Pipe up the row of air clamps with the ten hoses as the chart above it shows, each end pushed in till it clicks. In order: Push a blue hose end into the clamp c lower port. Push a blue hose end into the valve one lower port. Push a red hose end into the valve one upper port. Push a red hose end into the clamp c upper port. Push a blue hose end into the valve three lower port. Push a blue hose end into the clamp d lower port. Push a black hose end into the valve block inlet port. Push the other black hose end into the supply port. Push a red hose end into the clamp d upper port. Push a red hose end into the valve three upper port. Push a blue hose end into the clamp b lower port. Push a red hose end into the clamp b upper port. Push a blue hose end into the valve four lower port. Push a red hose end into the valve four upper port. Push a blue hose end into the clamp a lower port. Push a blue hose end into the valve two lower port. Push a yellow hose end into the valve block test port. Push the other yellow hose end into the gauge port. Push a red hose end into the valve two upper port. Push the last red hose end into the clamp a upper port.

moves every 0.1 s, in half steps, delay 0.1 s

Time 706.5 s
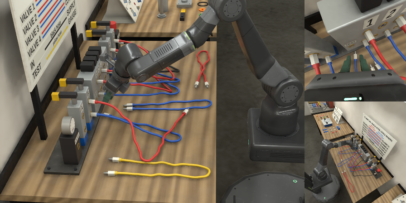C533 R446736622456587522544500590026e554644615

R500538502500504502500
R500550502503506504500
R500556502503506504500
R502550500
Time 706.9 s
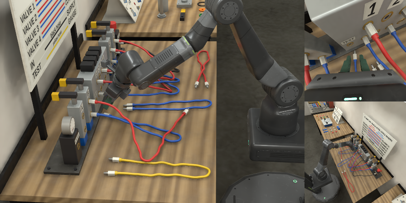C533 R446746622455586524547500588026e549647614

R502538500500502502500
R500526502
R500514502
hold
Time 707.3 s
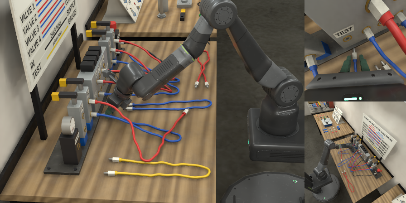C533 R445753622455585525548500587026e546650613

hold
R502496500500500500474
hold
R502498502
hold
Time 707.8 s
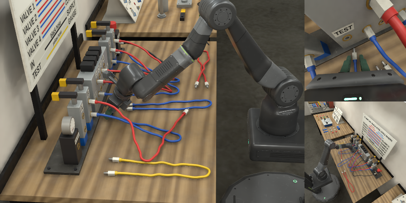C533 R445753622455585525548500587026e546650613

hold
hold
R502496500
R502486500
R502472500
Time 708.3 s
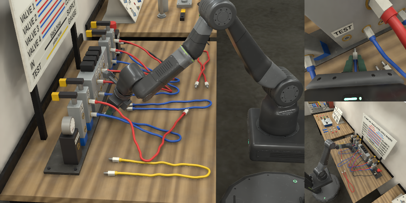C533 R445753622455585525548500587015e546649613

R500458502
R500450502
R500458502
R502472502
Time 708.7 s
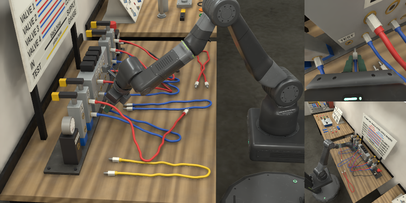C533 R445744622454585525548500588015e550646614

R502486502
R502492500
hold
R500496500
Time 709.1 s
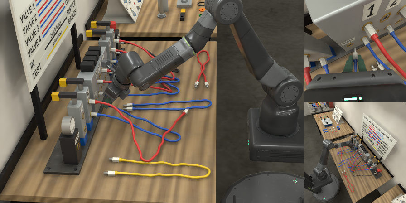C533 R445742622455585525548500587015e551646614

hold
R502498502
hold
R506488499500498502500
R508474497500496502500
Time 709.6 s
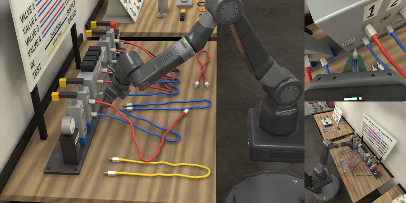C533 R445742622454585525548500588015e552645614

R511456494503492504500
R515440494503490506500
R522420501503486510500
R526408515503484510500
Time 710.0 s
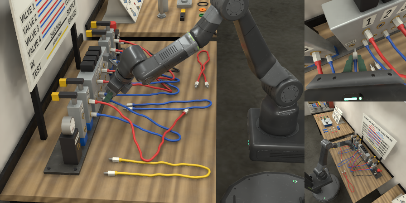C533 R448731621450583524543500590015e560640616

R531414538503486510500
R532428560503490508500
R529448581503494506500
R522464592503496506500
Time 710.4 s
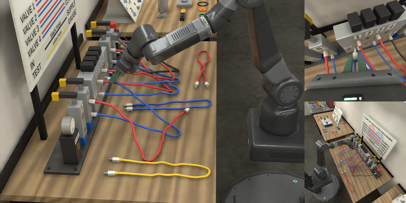C533 R454714630442579520534501594015e574633623

R517478599503496504500
R514488601502492502500
R507500600500484500500
R503514594500476498500
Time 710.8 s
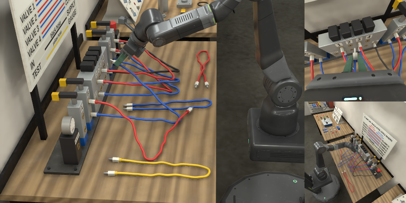C533 R457711651439577518528500596015e577632630

R499542571499476492500
R500570542498480486500
R504588516498488484500
R506590501498496484500
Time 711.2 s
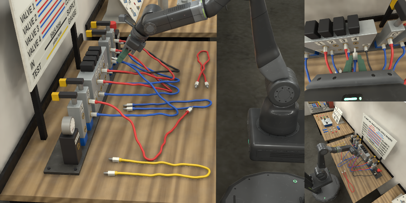C533 R456719664442581508514501599015e571634634

R494574497500500488500
R480554501501500492500
R476530503499500496500
R480512503
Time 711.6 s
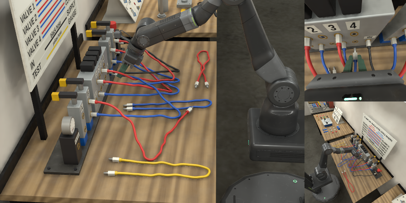C533 R454737665450586506512500599015e559640636

R490504501
R496502503
hold
hold
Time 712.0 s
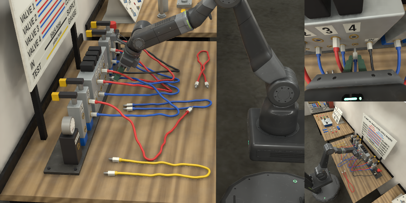C533 R451738665450586506513500599015e557641636

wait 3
R500498498
R499498496
hold
hold
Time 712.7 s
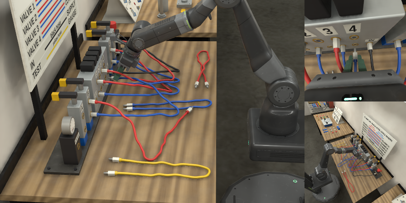C533 R451738665450586506513500599015e557641636

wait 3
R496500503
R492498503500500502500
R490498503
R492500503500498502500
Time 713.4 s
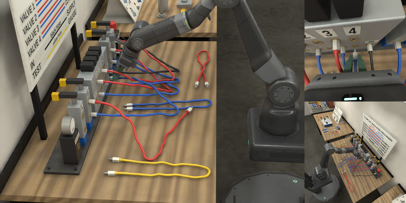C533 R450738665449586506513500599015e556641636

R490502503
R486502504500500502500
R484500502
R480498501
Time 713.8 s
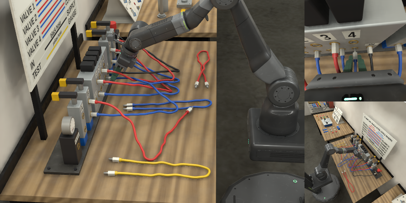C533 R448738666450586506512500599015e554643637

R472500502
R466500503
R468500502
R472498504
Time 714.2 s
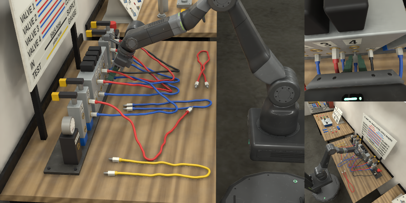C533 R444738666450586506512500599014e551644637

R480502505
hold
hold
hold
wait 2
